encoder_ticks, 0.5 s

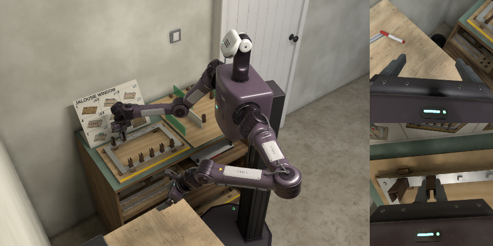R joints 37 9 13 51 24 -89 29, 594 -400 65, -1 1 -100, -94 -35 1, 15. L joints 117 93 -127 128 -42 -9 90, 473 274 265, 56 -32 -77, -50 -87 0, 110. Torso joints 890. Base. Camera 599 1207 1425, -18 -76 -63, -97 25 -2
2464,2151,2197,2628,2326,1037,2383,15,3384,3101,600,3504,1566,1948,3067,110,890,0,0,2048

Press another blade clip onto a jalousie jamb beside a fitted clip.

2475,2150,2206,2595,2318,1061,2385,0,3383,3091,599,3499,1570,1948,3072,110,890,0,0,2048
